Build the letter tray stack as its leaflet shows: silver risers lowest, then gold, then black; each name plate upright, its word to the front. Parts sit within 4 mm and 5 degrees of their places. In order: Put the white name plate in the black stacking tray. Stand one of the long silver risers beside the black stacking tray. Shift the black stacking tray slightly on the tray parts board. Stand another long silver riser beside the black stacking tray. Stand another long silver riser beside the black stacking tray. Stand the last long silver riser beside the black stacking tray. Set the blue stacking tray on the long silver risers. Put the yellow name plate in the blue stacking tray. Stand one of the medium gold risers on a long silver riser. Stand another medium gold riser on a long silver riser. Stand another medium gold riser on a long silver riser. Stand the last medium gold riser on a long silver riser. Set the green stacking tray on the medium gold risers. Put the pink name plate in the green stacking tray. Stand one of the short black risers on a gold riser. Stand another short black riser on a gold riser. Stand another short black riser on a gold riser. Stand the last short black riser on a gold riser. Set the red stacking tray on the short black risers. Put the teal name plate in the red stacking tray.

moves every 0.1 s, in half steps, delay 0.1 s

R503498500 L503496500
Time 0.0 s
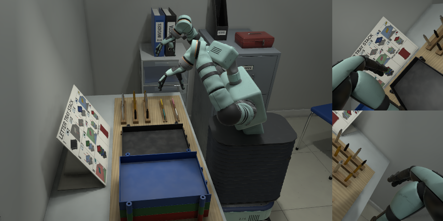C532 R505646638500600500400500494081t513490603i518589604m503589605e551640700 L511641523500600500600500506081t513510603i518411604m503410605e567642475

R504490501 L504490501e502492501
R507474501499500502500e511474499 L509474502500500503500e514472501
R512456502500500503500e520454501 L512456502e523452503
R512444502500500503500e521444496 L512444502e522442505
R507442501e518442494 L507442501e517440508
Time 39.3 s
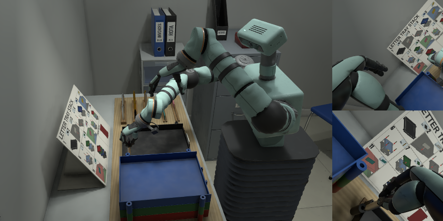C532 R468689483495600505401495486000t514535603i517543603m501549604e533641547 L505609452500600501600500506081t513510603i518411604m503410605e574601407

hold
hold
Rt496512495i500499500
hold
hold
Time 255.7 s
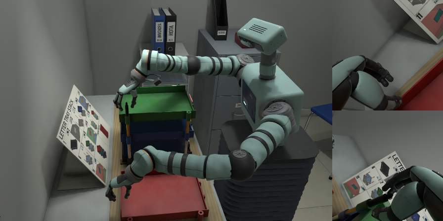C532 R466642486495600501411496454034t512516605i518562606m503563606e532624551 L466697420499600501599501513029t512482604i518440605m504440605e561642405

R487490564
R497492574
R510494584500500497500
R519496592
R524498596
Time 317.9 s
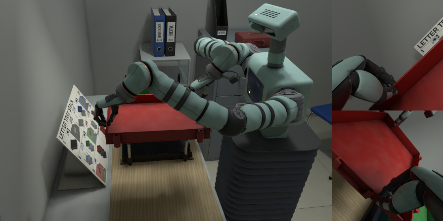C532 R532625469500600500401500487000t513533604i518543605m504543606e544596546 L458622431489599500599511513000t514466604i519456605m505455604e552612422

R499490591500500500500 L500490590
R497496590 L501496588
R497498587 L501496585
R498498586e483500579 L502494584
R498496586t503522490i499490496e486506578 L501494585
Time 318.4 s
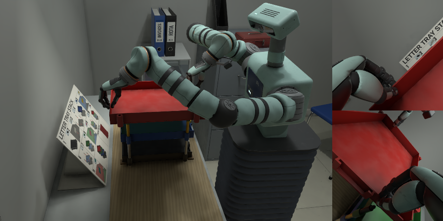C532 R531624491499600499401499486000t513533604i518543605m504543606e539591565 L458621452489599499599511513000t514466604i519456605m505455604e548612428

R498496586 L500496587
R500496587 L503496587
R501498585 L504498585
R501498582e501516580 L502498584
R502500578e503522574 L502496578
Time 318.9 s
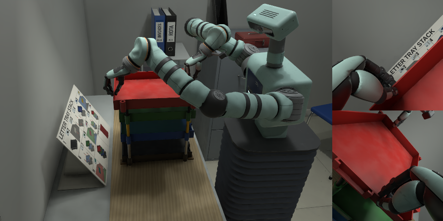C532 R531624516499600499401499486000t514533604i520543605m504543606e538592592 L457622478489599499599511513000t514466604i519456605m505455604e542610443

R500500571 L502496571
R497500564t503522490i497489495 L503496564
R498498557 L502494555t503482492i497516492m499504499
R498500547 L503496548
R500498538 L503498541
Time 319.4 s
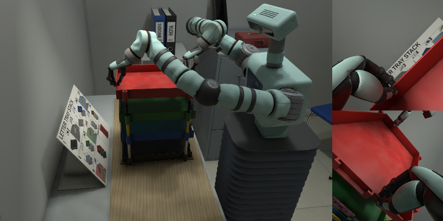C532 R530625534499600499401499486000t514533604i518543605m504543606e542596609 L456622495489599499599511513000t513466604i517456605m504455604e540608456

R500502528e503520528 L503500528t504482492i499515493m500506497
R501506518 L503504518
R501508508 L504506508
R503508502 L506508499
L505502497
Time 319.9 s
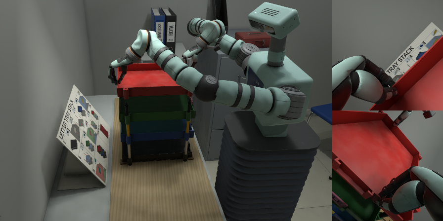C532 R530627539499600500401499486000t514533604i518543605m504543606e543599614 L456624500489599499599511513000t513466604i517456605m503455604e540608459

R502498497
L504496498
hold
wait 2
L505496497
R502496497 L507496495
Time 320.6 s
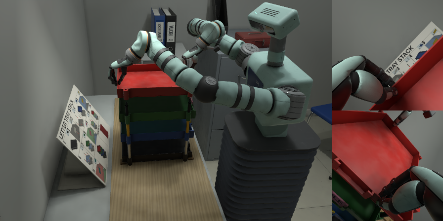C532 R530627539500600500401500487000t514533604i518543605m504543606e543599614 L456624500489599499599511513000t513466604i517456605m503455604e540609459

hold
R504496498
hold
hold
hold
R503498500 L504498501
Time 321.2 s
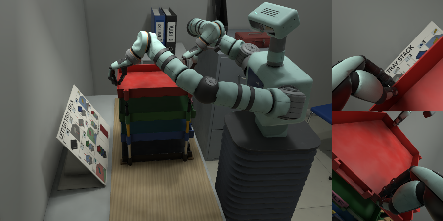C532 R530627538500600500401500487000t514533604i518543605m504543606e543599614 L456624499489599499599511513000t513466604i517456605m503455604e540609459

R503502500 L504500501t503482492m501506497
R502504501 L504502501
R502504501 L504504501
R504504501 L504504501
R504504498 L504504501
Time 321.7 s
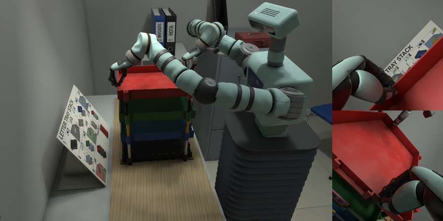C532 R530629539500600500401500487000t514533604i518543605m504543606e543600614 L456626500489599499599511513000t513466604i517456605m504455604e539610458

R504504498 L504504498
R504504498 L504504498
R503504500 L504504498
R503504500 L504502498
R503502500 L506502499
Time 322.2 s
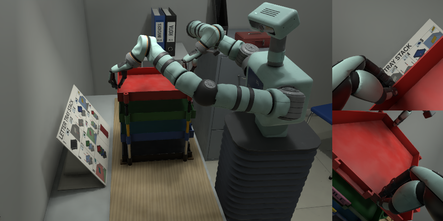C532 R530632539500600500401500487000t514533604i518543605m504543606e542601614 L456629500489599499599511513000t513466604i517456605m504456604e539611458

R504502498 L506502499
R504502498t504522490i498490496m500490495 L506502499
R504502498 L506502499
R504502498 L506502499
R503502500 L504502498
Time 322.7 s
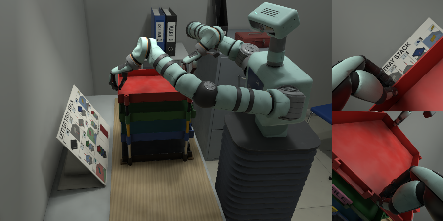C532 R530634539500600500401500487000t514533604i516543605m505543606e542602614 L456631500489599499599511513000t513466604i517456605m504455604e539612457

R503502500 L504502498
R503504500 L504502501
R504504498 L504502501
R503502500i501491496 L504502498
R503502500 L504502498
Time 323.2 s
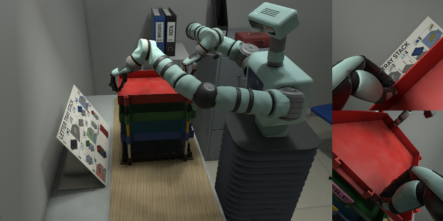C532 R530635539500600500401500487000t514533604i516543605m506543606e542603614 L456632500489599499599511513000t513466604i517456605m504456604e539613457

L504502498
R501496498 L503496500
Lm500505497
Lt502483492
hold
